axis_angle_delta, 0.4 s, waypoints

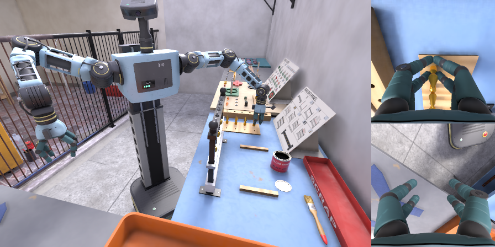R 272 -458 222, 0 0 -100, 18 98 0, 59, tips 19 -38 131, 19 37 131, -19 37 131, -19 -37 131. L 305 624 41, 0 0 -100, 69 -73 0, 0, tips 18 6 130, 19 -7 130, -19 -11 131, -19 12 131. Base. Camera 970 -341 618, -76 45 -47, 53 85 -3

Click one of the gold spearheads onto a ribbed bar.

right position: 0.0 -0.1 0.0; rotation: 1.00 -0.03 -0.03 0.1; gripper: 5.9; thumb: 0.0 0.0 0.0; index: 0.0 0.0 0.0; middle: 0.0 0.0 0.0; ring: 0.0 0.0 0.0
left position: 0.1 0.0 3.4; rotation: -0.48 -0.28 -0.83 0.6; thumb: 0.0 -0.3 -0.1; index: 0.0 0.4 -0.2; middle: 0.0 0.8 -0.3; ring: 0.0 -0.8 -0.3
base: 0.0 -0.1 0.0
